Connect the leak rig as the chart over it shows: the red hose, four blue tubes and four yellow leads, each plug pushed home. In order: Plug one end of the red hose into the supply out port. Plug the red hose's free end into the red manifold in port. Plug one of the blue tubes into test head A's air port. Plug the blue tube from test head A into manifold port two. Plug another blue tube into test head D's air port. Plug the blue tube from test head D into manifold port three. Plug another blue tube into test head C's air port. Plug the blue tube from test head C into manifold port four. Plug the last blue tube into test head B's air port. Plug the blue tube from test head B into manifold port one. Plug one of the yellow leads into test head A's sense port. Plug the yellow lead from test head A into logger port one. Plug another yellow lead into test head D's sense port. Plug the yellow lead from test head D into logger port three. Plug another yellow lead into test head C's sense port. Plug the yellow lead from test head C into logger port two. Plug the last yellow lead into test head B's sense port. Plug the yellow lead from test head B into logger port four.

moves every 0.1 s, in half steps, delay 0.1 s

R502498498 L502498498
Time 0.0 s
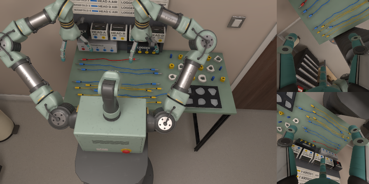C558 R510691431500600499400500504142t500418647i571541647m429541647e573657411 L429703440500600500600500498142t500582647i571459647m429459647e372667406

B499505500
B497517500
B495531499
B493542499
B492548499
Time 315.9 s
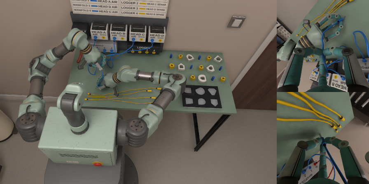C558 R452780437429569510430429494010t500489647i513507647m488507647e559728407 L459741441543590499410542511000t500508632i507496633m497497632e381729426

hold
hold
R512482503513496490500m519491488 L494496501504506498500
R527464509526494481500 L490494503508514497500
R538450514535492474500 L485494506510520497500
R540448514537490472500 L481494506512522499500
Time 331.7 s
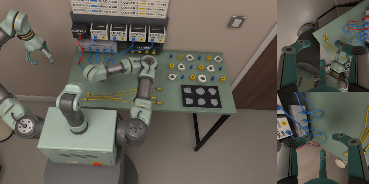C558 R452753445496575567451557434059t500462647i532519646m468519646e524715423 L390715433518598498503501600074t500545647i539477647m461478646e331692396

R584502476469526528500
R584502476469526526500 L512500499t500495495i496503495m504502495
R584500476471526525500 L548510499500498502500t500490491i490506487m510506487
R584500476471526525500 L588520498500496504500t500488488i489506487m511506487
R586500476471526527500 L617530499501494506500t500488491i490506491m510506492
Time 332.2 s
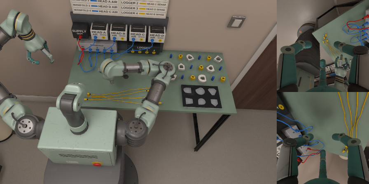C558 R469754440491587549429529436059t500462647i532519646m468519646e545717416 L391716434518598499503501600067t500542644i536479644m464479644e333692398

R588500476471526527500 L627532498501492506500i491506497m510506497
R588502474471526525500e595526429 L626534496500492504500t500496498i491505499m509505499
R586502474471526525500e590528423 L624534494500492504500t500498499i493504500m505503500
R584504474469526526500e583526420 L622536494500494504500t500496500i495503500m505503500
R584504474469526526500e577522417 L622536496498494504500t500494500i496502500m504502500
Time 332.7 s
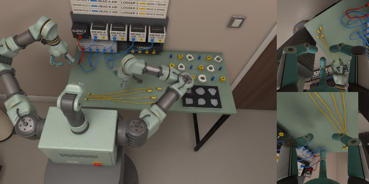C558 R490755434480593530413497450059t500462647i532519646m468519646e567722402 L418723434513599500497501600032t500527633i519489633m481489633e350695414

R584504476469526526500 L623536498498494504500t500494500
R584502476471526525500 L623532498500492504500t500495500
R584502474471526525500 L622532496501492506500t500496500
R583502472471526525500 L622530494501494506500t500499498i497502498m503502498e624518532
R581500473471526527500 L618536495500494504500t500497497i493504496m507504496
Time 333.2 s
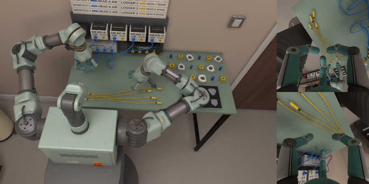C558 R508757428465593513409470472059t500462647i532519646m468519646e583725382 L445731434509600499492501600021t500519633i516491633m484491633e375698425

R582502475471526527500 L610544493500494504500t500499500i501500500m500500501
R582502475471526525500 L595560487500492504500i502499501
R576502477472524523500 L582574481500492504500m496498502
R551500484482516516500 L566588476500492504500
R523500491 L552598478501492506500
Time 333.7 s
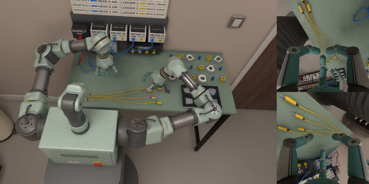C558 R526757423449586502414449499059t500462647i532519646m468519646e593723363 L469743432505600499486501599018t500518632i514492632m486492633e399705429

L540602483501492506500
L533604490500494504500
L524600501500496502500e527578493
L517596510
L508594519
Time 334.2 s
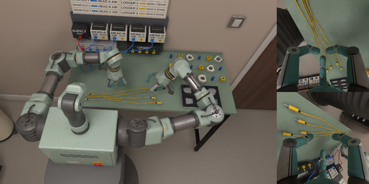C558 R529758422445584500416446504059t500462647i532519646m468519646e594723360 L478765429501600499481501598019t500518632i515492632m485491633e409720428

L501586524
L496558517
hold
hold
hold
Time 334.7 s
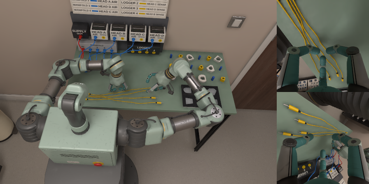C558 R529758422446584500416446504059t500462647i532519646m468519646e594723360 L480781433501600499481501598019t500518632i515492632m485491633e410731427

hold
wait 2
L496496498
L494496499
hold
hold
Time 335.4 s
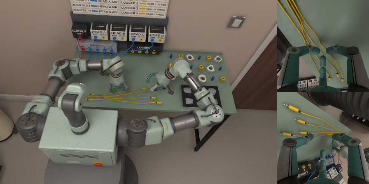C558 R529758422446584500416446503059t500462647i532519646m468519646e594723360 L479781433501600500481501598019t500518632i515492632m485491633e409731427

hold
L499516492500498500500
L498536486e500518496
L498550482500498500500e497526494
L496546484500498500500
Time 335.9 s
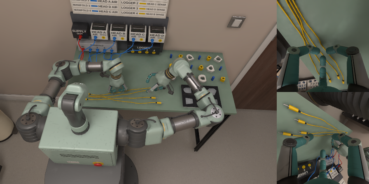C558 R529758422446584500416446503059t500462647i532519646m468519646e594723360 L479785432501600499480501598019t500518632i515492632m484491633e409732427

L497540488
L497530492500498500500
L497520494
hold
L498504498m500500501
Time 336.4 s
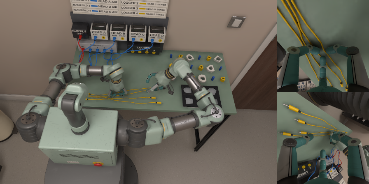C558 R529758422446584500416446503059t500462647i532519646m468519646e594723360 L479792430501600499479501598019t500518632i515492632m485492632e409737426

Lt500495500i497501501m503501501
hold
Lt500495500i499500501m501500501
Lt500496500i500499500m499499500
Lt500496500
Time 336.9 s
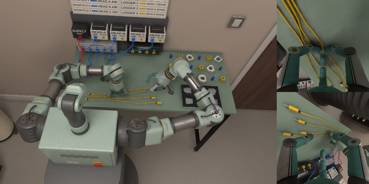C558 R529758422446584500416446503059t500462647i532519646m468519646e594723360 L479792430501600499479501598015t500512632i515492633m485492632e409737426

Lt500496500
Lt500496501
Lt500496501
Lt500496501
Lt500496500
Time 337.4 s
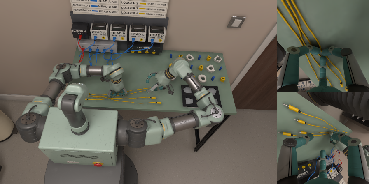C558 R529758422446584500416446503059t500462647i532519646m468519646e594723360 L479792430501600499479501598011t500505632i515492632m485491632e409737426

hold
Lt500499499i497502499m503502499
Lt500498498i495503498m505503498
hold
hold
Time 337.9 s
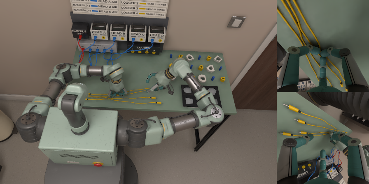C558 R529758422446584500416446503059t500462647i532519646m468519646e594723360 L479792430501600499479501598008t500502632i514492632m485492631e409737426

hold
hold
hold
L496490500
L496476502
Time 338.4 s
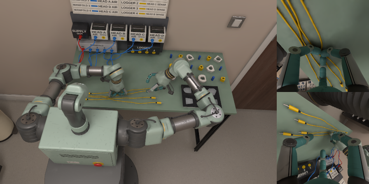C558 R529758422446584500416446503059t500462647i532519646m468519646e594723360 L479793430501600499479501598005t500502631i513494631m486493631e409737426

L499462508t500498499
L499450512i497501499
L500444518
L501444522i497501499m502501500
L500460518
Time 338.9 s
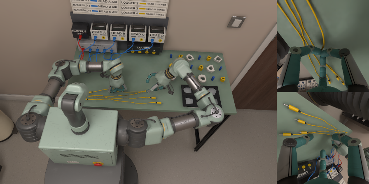C558 R529758422446584500416446503059t500462647i532519646m468519646e594723360 L479784433500600499479501598002t500501631i512494631m488493630e409732427

Lt500498499
Li496501498
L498496498
Lt500498499
L498492498
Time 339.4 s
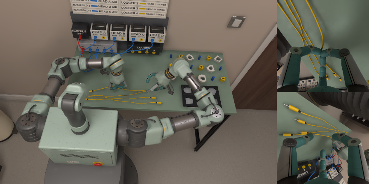C558 R529758422446584500416446503059t500462647i532519646m468519646e594723360 L479781435500600499479501598002t500500631i512494632m489493631e410728427

L496472498
L496444498500502500500t500498499i496502498m502502499
L496416498500504500500
L498394496500508500500
L498376496500510500500
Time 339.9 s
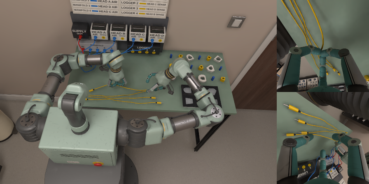C558 R529758422446584500416446503059t500462647i532519646m468519646e594723360 L479771435500600499480501598002t500500632i512494632m489493631e409722428

L498366498500510500500t500497499
L496364498500510500500e509404493
L496364498500510500500m503502498e513408488
L496364498500510500500t500497498i496502497e512402483
L494362499500510500500e511396477
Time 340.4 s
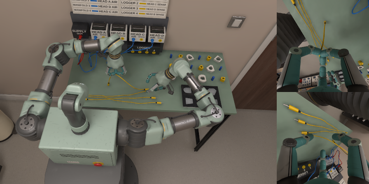C558 R529758422446584500416446503059t500462647i532519646m468519646e594723360 L479745436500600499487501599002t500500632i511494632m489493631e411702428

L488370497500512500500
L477384497500512500500
L460408499500512500500
L444432500500512500500
L434462502500510500500
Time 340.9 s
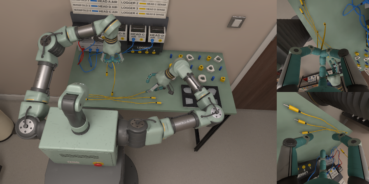C558 R529758422446584500416446503059t500462647i532519646m468519646e594723360 L476719436500600500496500600002t500499632i511493632m489493631e410681422

L436488501500510500500i497502499
L450514500
L466530498500504500500
L484538498t500501498
R496500500500500502500 L496540498
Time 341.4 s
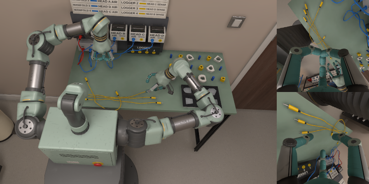C558 R529758422446584500416446503059t500462647i532519646m468519646e594723360 L464718436500600500502500600001t500500632i511494632m489493631e398679423

R477514513501504510500 L508536499
R455532527502508520500 L518528498m503502499
R438546541503512528500 L530518499
R433552548504514532500 L538510500
R433554548504514534500 L544504497
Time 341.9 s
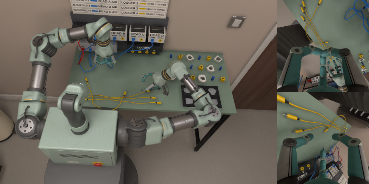C558 R522764427436577504424436507059t500462647i532519646m468519646e592727362 L467725437500600499502501600001t500502632i510495631m490495631e400685425

R437550543504514532500 L544502495
R455534529502510522500 L532498494
R475516513
hold
hold
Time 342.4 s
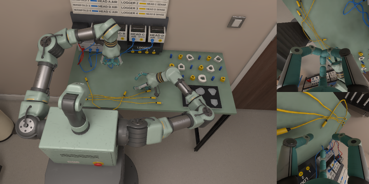C558 R512772435424564510437423511059t500462647i532519646m468519646e589738366 L475725436500600500502500600001t500502632i510495631m490495631e408685424

hold
L498502498
L500508498
L500512498e505520506
L498510498
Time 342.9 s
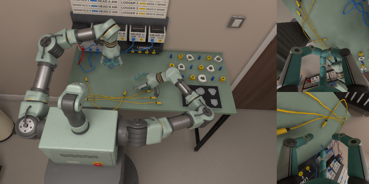C558 R512772435424564510437423511059t500462647i532519646m468519646e589738366 L475726436500600500502500600001t500502632i510495631m490495631e408685424

L496506496
hold
hold
L498498498
hold
L496500498500504500500
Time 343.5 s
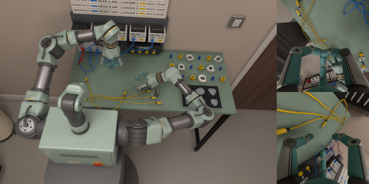C558 R512772435424564510437423511059t500462647i532519646m468519646e589738366 L475728436500600500502500600001t500502632i510495631m490495631e408687425

L478516499500516500500t500503499i499500499m501500499
L458532499500532500500t500510501i502497500m497498500
L443546498500542500500t500514501i505496501m495497501
L439550499500546498500t500512502
L436550499500546500500t500506500m497498501
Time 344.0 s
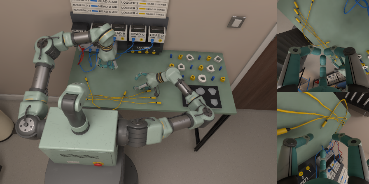C558 R512772435424564510437423511059t500462647i532519646m468519646e589738366 L468734437500600500521500598013t500514632i513493632m487493632e402690426

L434550500500548500500t500502500m499499501
L434550502500548500500
L436552501498548500500
L438552501500546500500
L437550499500546500500
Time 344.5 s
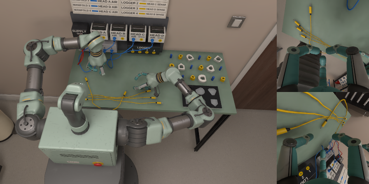C558 R512772435424564510437423511059t500462647i532519646m468519646e589738366 L456744437500600499551500586019t500517633i515492632m485491633e387697427

L437550497500546500500
L437550497500548500500
L437550499500548500500
L437552499500546500500e446536488
L444554502500540500500e450536488
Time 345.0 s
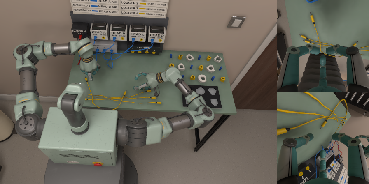C558 R512772435424564510437423511059t500462647i532519646m468519646e589738366 L442757438500600499580500559019t500517633i515492632m485491633e373703425

L450562506500534500500
L463568514500526500500
L474576521500518500500
L485582526
L491582527
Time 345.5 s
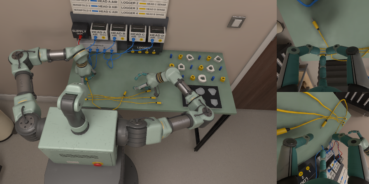C558 R512772435424564510437423511059t500462647i532519646m468519646e589738366 L433772441500600499591501541019t500517633i515492632m485491633e365711423

L496558519
hold
L498506500
hold
L498498498
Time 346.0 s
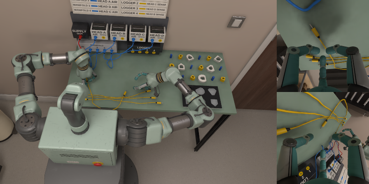C558 R512772435424564510437423511059t500462647i532519646m468519646e589738366 L433782444500600499592501540019t500517633i515492632m485491633e365718423

L498500498
L498518500
L498536498
L498546498
L498544498
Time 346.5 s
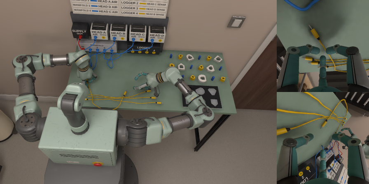C558 R512772435424564510437423511059t500462647i532519646m468519646e589738366 L432785444500600499592501540019t500517633i515492632m485491633e365720423

L498536498
L498530496
hold
hold
L500500498
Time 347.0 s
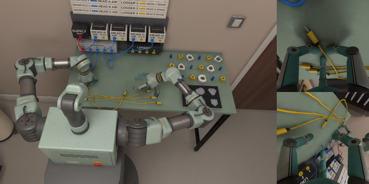C558 R512772435424564510437423511059t500462647i532519646m468519646e589738366 L432793444500600499592501540019t500517633i515492632m485491633e366725423

Lt500496500i497502500m504502500
Lt500495500i496502500
Lt500495500i496502500m504503500
Lt500496500i496502500m504503500
Lt500496500i496502500m504502500
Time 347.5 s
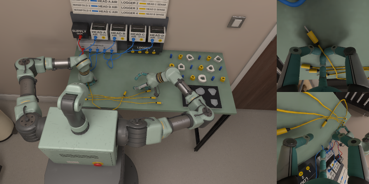C558 R512772435424564510437423511059t500462647i532519646m468519646e589738366 L433793444500600499592501540009t500512632i512493632m489494632e366725423

Lt500496500i496502500m504502500
Lt500495500i496503500m505502500
Lt500495500i495503500m505503500
Lt500499499i495503499m501501499
Lt500497498i496502497m504503497
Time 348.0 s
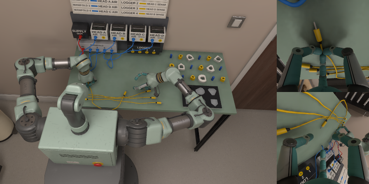C558 R512772435424564510437423511059t500462647i532519646m468519646e589738366 L433792444500600499592501540004t500509634i509495634m491495634e366725423

Lt500494496i493504495m508504495
Lm508504495
hold
hold
hold
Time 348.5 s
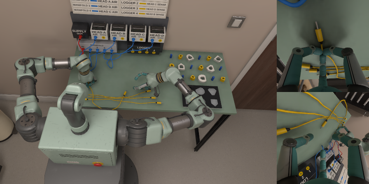C558 R512772435424564510437423511059t500462647i532519646m468519646e589738366 L433793444500600499592501540003t500508634i509495634m491495634e366725423

hold
hold
hold
hold
L498482496500498500500
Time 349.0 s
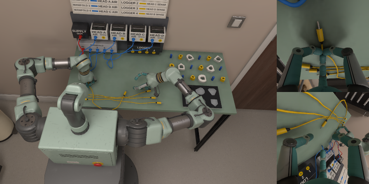C558 R512772435424564510437423511059t500462647i532519646m468519646e589738366 L433793444500600499592501540003t500508633i509495634m491495634e366725423

L500462496500496500500
L508438499500490500500
L518428500500484500500
L530420501500476500500
L538414500500468500500
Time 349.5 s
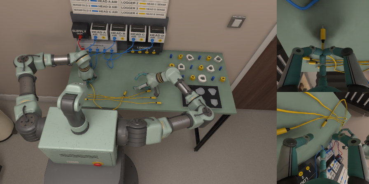C558 R511772435424564510436424511059t500462647i532519646m468519646e589738366 L434784444500600499589501545002t500508634i509495634m492495634e367720423

L544410499500464500500
L546410497500460500500e544462513
L548410497500460500500
L548410497500458500500
L550408498500460500500
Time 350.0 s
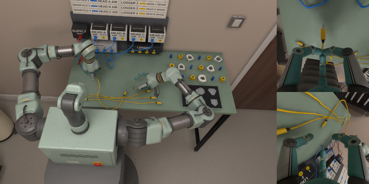C558 R512772435424564510437423511059t500462647i532519646m468519646e589738366 L443766444500600499574501567002t500508634i509495634m492495634e375710426

L550410500500460500500
L555414502500460500500
L557418504500460500500
L559420505500462500500
L561420509502462500500
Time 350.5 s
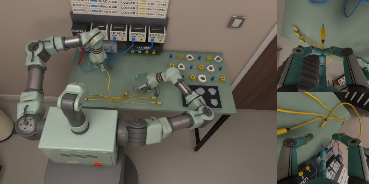C558 R512772435424564510437423511059t500462647i532519646m468519646e589738366 L457745445500600499548501588002t500508634i509495634m492495634e388699428

L564422511502464500500
L566422511502462500500
L566424511500464498500
L563428509500464498500
L557440510500466500500
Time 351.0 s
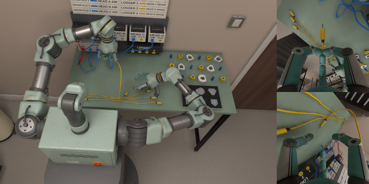C558 R512772435424564510437423511059t500462647i532519646m468519646e589738366 L471729448500600499521501598002t500508634i509495634m492495634e405687425

L551456510502470500500
L542484511502478500500
L531510511502486500500
L515536510
L503552508e508548513
